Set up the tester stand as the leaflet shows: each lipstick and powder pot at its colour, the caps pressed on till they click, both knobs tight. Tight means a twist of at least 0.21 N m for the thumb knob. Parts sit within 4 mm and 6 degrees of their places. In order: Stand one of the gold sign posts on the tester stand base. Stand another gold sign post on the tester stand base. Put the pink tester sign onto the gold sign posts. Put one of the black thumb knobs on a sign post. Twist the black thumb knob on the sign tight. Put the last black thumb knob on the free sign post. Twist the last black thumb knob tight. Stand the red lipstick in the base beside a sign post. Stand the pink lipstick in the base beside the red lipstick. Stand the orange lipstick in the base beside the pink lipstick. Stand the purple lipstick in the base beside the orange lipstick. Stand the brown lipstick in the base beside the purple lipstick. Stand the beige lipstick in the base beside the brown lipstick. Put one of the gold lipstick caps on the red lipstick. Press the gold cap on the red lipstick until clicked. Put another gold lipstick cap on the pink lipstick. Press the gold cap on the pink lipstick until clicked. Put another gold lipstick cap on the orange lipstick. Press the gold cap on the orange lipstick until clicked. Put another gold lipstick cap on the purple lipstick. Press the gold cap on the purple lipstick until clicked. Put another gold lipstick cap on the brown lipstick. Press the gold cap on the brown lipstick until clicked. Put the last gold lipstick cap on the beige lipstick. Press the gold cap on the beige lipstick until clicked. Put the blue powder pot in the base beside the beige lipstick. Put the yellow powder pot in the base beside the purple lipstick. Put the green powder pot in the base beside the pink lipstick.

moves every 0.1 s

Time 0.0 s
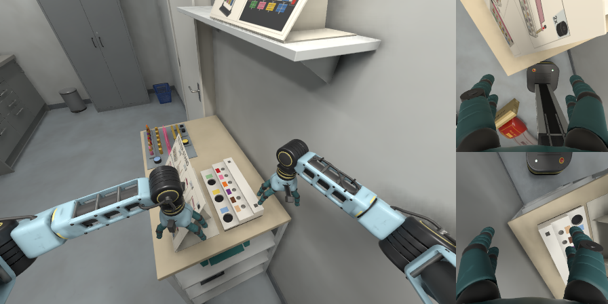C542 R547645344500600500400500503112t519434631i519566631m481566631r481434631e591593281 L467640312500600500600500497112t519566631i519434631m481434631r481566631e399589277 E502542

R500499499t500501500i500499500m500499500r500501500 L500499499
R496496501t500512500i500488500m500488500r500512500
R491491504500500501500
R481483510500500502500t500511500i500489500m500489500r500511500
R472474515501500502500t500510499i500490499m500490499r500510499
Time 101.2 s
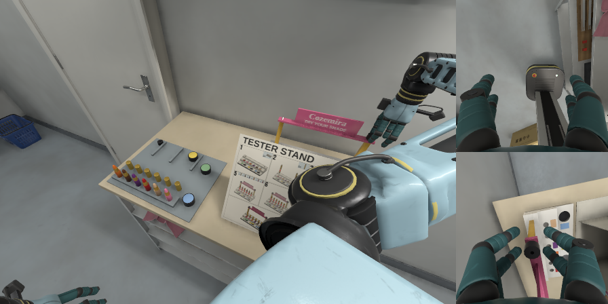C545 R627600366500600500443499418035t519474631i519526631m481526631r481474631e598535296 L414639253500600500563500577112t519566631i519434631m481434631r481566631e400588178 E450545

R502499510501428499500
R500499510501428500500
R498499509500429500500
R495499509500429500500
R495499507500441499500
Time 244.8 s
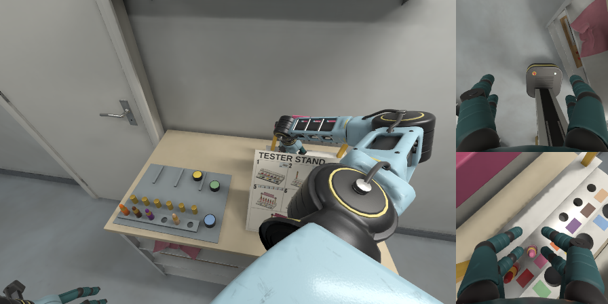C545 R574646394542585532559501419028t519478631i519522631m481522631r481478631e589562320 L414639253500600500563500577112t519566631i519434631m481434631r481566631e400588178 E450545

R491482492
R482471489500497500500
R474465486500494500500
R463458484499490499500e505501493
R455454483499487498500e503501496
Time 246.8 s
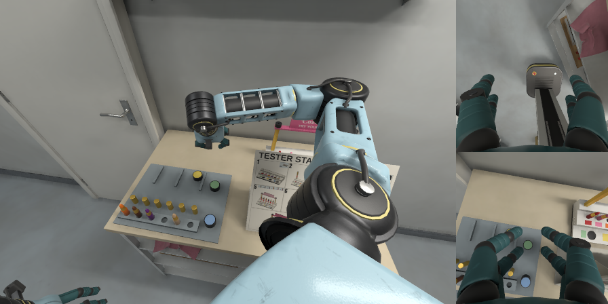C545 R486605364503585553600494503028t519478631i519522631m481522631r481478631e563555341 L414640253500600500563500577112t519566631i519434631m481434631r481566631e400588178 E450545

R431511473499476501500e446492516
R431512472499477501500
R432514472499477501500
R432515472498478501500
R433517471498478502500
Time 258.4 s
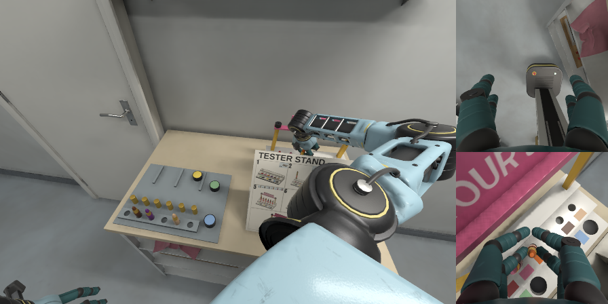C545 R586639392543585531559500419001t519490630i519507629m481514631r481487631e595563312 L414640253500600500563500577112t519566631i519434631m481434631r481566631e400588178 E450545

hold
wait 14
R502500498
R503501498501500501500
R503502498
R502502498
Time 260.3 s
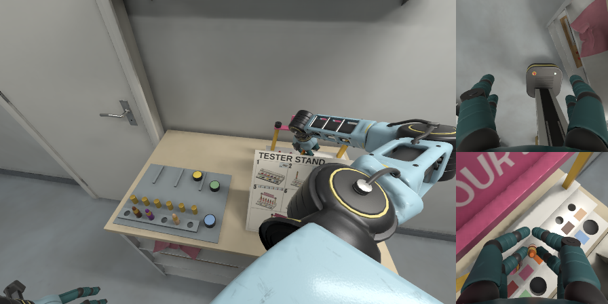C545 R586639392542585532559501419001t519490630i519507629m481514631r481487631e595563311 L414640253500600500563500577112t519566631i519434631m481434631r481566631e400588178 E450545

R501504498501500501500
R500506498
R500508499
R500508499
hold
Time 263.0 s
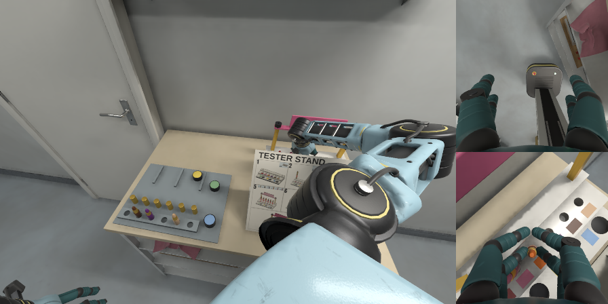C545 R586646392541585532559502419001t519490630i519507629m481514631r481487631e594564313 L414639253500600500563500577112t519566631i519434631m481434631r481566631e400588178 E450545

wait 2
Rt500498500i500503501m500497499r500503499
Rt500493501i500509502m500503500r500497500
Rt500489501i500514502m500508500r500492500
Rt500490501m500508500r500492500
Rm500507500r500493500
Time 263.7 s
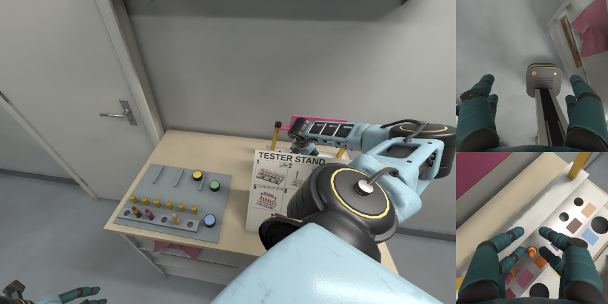C545 R586646392541585532559502419024t519479631i519519631m481520631r481480631e594564313 L414639253500600500563500577112t519566631i519434631m481434631r481566631e400588178 E450545

Rm500503500
Rr500499500
Ri500501500
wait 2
R496491495
R492482492
R485470488500499500500
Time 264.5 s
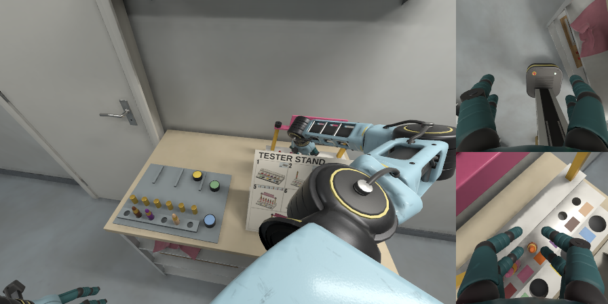C545 R585643390541585532559502419028t519478631i519522631m481522631r481478631e594563312 L414639253500600500563500577112t519566631i519434631m481434631r481566631e400588177 E450545

R478462485500498501500
R466456484499494501500e507499487
R457454485499491502500
R448455487498487503500
R443456489498484504500
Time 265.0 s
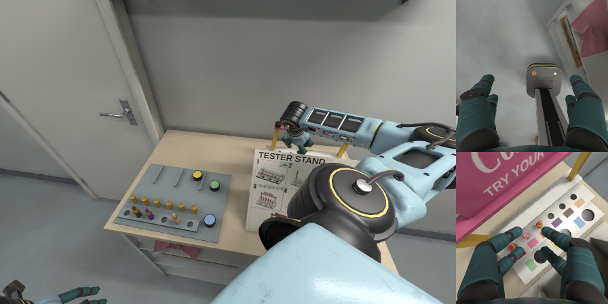C545 R569625385535587536568503426028t519478631i519522631m481522631r481478631e597562307 L414639253500600500563500577112t519566631i519434631m481434631r481566631e400588178 E450545

R440459490497482504500
R438461490497482504500e492501515
R436465488497482503500
R434468487498483503500
R433473484498484502500
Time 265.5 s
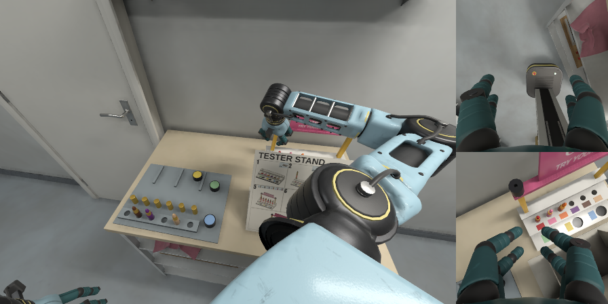C545 R543611381522589540584504445028t519478631i519522631m481522631r481478631e594562313 L414640253500600500563500577112t519566631i519434631m481434631r481566631e400588178 E450545

R431477483499485501500
R430482481499486500500
R430485479499487500500
R430489477499488499500
R430492476500489499500
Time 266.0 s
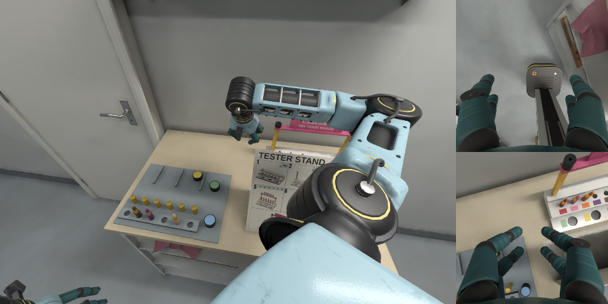C545 R517605374515590542592503460028t519478631i519522631m481522631r481478631e582558328 L414640253500600500563500577112t519566631i519434631m481434631r481566631e400588178 E450545

R430495475500490498500
R430497474500490498500
R431499473500490498500
R432501471501490498500e435489525
R433504469501491499500e435490520
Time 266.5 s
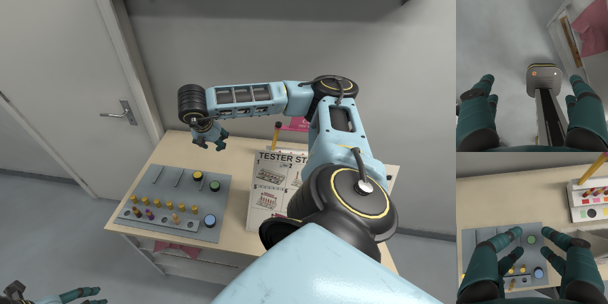C545 R486604363512589544597499475028t519478631i519522631m481522631r481478631e558554342 L414639253500600500563500577112t519566631i519434631m481434631r481566631e400588178 E450545

R434506467501491499500e432489514
R437510464501491500500
R440514461501490500500
R445520457501490501500
R450525453501490501500
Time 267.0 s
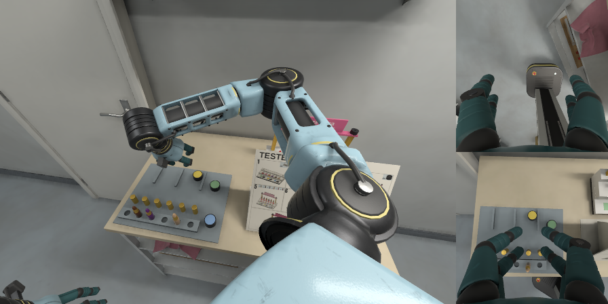C545 R461609348508588547599498488028t519478631i519522631m481522631r481478631e531551346 L414639253500600500563500577112t519566631i519434631m481434631r481566631e401588178 E450545

R456531451501490502500
R460536451502491502500
R462541454502491502500
R461545458502491502500
R460547465502491502500
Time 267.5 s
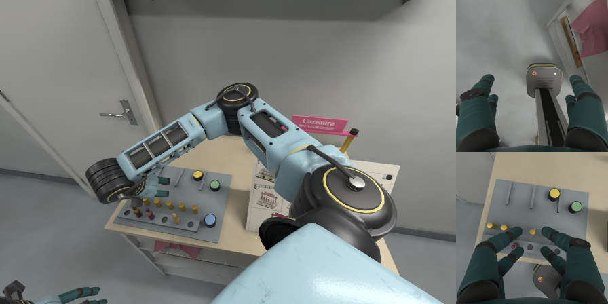C545 R443625329501586550600499500028t519478631i519522631m481522631r481478631e509558341 L414639253500600500563500577112t519566631i519434631m481434631r481566631e401588178 E450545

R461547472503492502500
R467541481503493501500
R475532488502494501500
R485520494
R493510498
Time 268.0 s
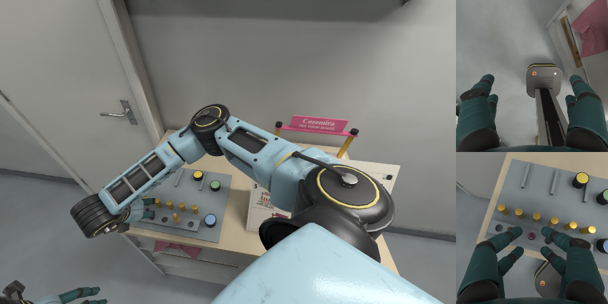C545 R431639323496585553600499508028t519478631i519522631m481522631r481478631e495567332 L414639253500600500563500577112t519566631i519434631m481434631r481566631e401588178 E450545

R499504500
hold
hold
hold
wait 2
R502500502
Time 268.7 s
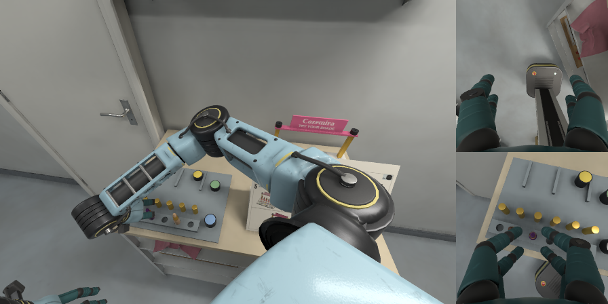C545 R431640323495585553600500509028t519478631i519522631m481522631r481478631e495567332 L414639253500600500563500577112t519566631i519434631m481434631r481566631e401588178 E450545

hold
hold
hold
hold
R501510508
R500519515501500500500
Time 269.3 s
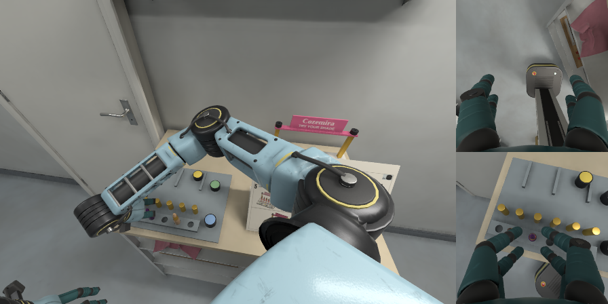C545 R431641324495585553600500509028t519478631i519522631m481522631r481478631e495568332 L414639253500600500563500577112t519566631i519434631m481434631r481566631e401588178 E450545

R500525518
R500523516
R501518512
R501513509
R501508505
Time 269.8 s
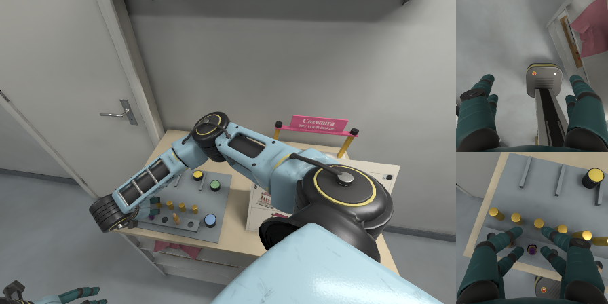C545 R431650330496585553600500508028t519478631i519522631m481522631r481478631e496571331 L414639253500600500563500577112t519566631i519434631m481434631r481566631e401588178 E450545

hold
hold
R501500500
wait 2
R501500498t500512500i500488500m500489500r500511500
R500501497
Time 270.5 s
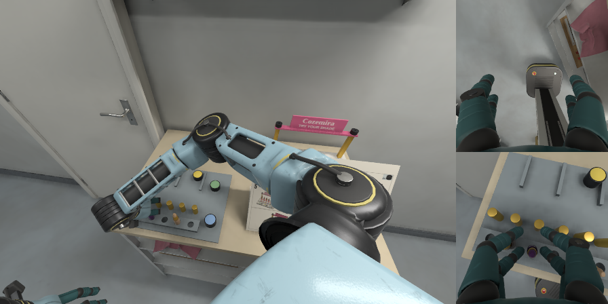C545 R431651330495584553600500509019t519483631i519518631m481518631r481482631e496572331 L414639253500600500563500577112t519566631i519434631m481434631r481566631e401588178 E450545

Rt500502500i500498500m500498500r500502500
Rt500504499i500492498m500492498r500508498
Rt500503498
Ri500493498m500492498r500508498
hold
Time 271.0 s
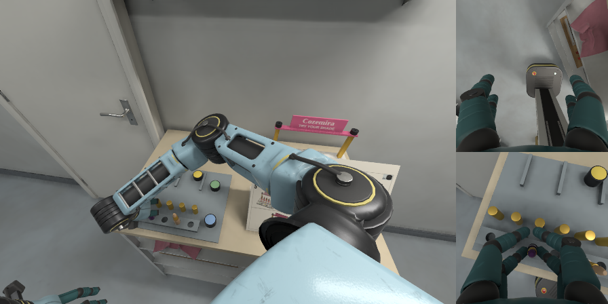C545 R430651330495584553600500509002t519490629i519508629m481514631r481487631e496572331 L414639253500600500563500577112t519566631i519434631m481434631r481566631e401588178 E450545

hold
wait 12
R501491500
R501481500
R501467500
R502459500e505478508
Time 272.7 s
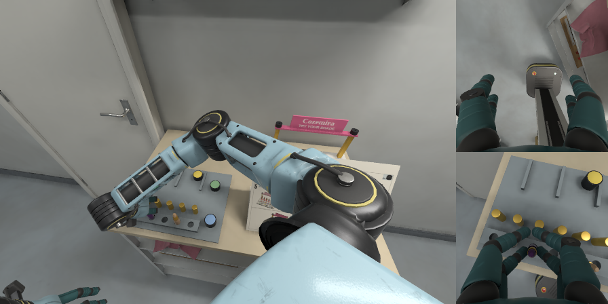C545 R430646330495584553600500509001t519490629i519508629m481514631r481487631e496570332 L414639253500600500563500577112t519566631i519434631m481434631r481566631e401588178 E450545

R505455502499501499500e506475509
R510457506498502499500
R520462514496504497500
R531468523495506496500
R543475533493508494500
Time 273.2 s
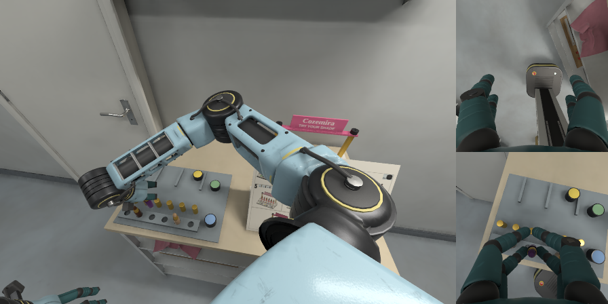C545 R435630334498586551600498506001t519490629i519508629m481514631r481487631e503560338 L414639253500600500563500577112t519566631i519434631m481434631r481566631e401588178 E450545

R552481539491510494500
R557488541491511494500
R560492541492512494500
R561495540494513495500
R562497539496513496500
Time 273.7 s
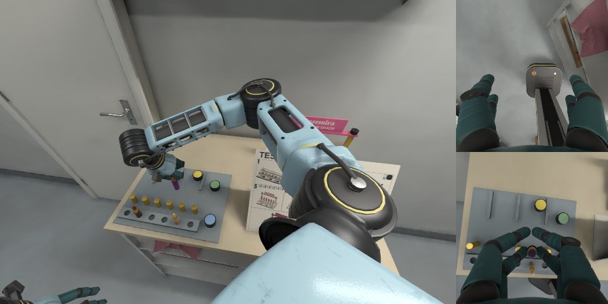C545 R457624350511591540599491491001t519490629i519508629m481514631r481487631e524557345 L414639253500600500563500577112t519566631i519434631m481434631r481566631e400588177 E450545

R563498538497514497500
R563499537499514498500
R564499535500515498500e551497498
R564500534502515499500
R564500533503515499500
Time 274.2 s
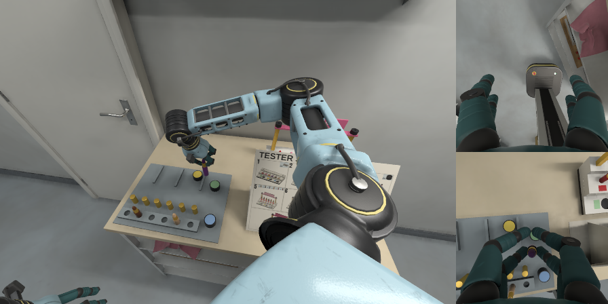C545 R483624365521592535595489472001t519490629i519508629m481514631r481487631e546557345 L414639253500600500563500577112t519566631i519434631m481434631r481566631e400588177 E450545

R565501532504515500500
R565501532504515500500
R565502531505516500500
R566502529505516500500
R566502527505515500500
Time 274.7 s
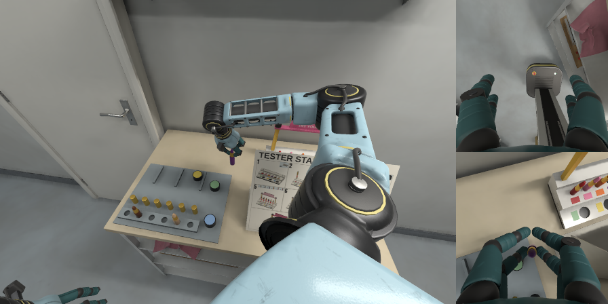C545 R509625379528590534587492452001t519490629i519508629m481514631r481487631e566558339 L414639253500600500563500577112t519566631i519434631m481434631r481566631e400588177 E450545

R567502524505514500500
R568503521504514500500
R570503517504514500500
R571504512503513500500e532503471
R571504506502512500500
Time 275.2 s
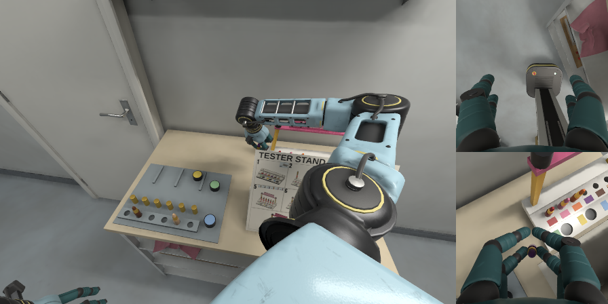C545 R538627388534588533576495435001t519490629i519508629m481514631r481487631e581558329 L414639253500600500563500577112t519566631i519434631m481434631r481566631e400588177 E450545

R571505500501510500500
R570506492500509499500
R570506486499508499500e528502462
R569507481498507499500
R568509479498506499500
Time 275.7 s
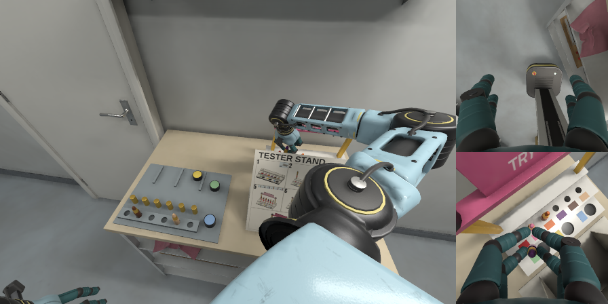C545 R567629385538588528567495426001t519490629i519508629m481514631r481487631e594559314 L414639253500600500563500577112t519566631i519434631m481434631r481566631e400588178 E450545

R567512483499505499500
R564513490501505498500e513497473
R558515501504506498500e507500484
R549516511506506498500e502504495
R536515518507504499500e498506504
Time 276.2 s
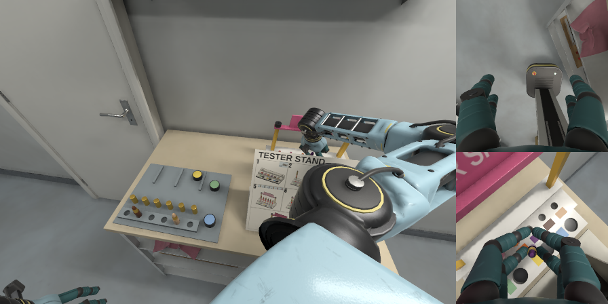C545 R592635383541587526561495421001t519490629i519508629m481514631r481487631e599558304 L414639253500600500563500577112t519566631i519434631m481434631r481566631e400588178 E450545

R524512520507503499500e496505509
R513507515e497504506
R506503508504501499500
hold
R500499500
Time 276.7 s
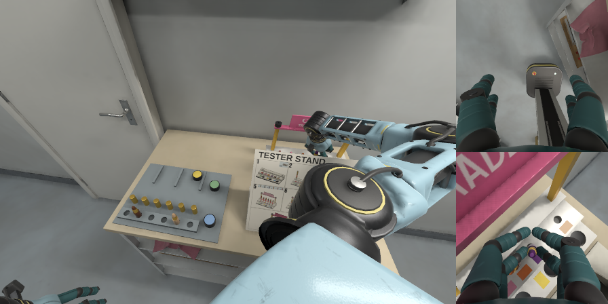C545 R599639389543585530558500419001t519490629i519508629m481514631r481487631e598560306 L414639253500600500563500577112t519566631i519434631m481434631r481566631e400588178 E450545

hold
hold
hold
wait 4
R499498497
hold
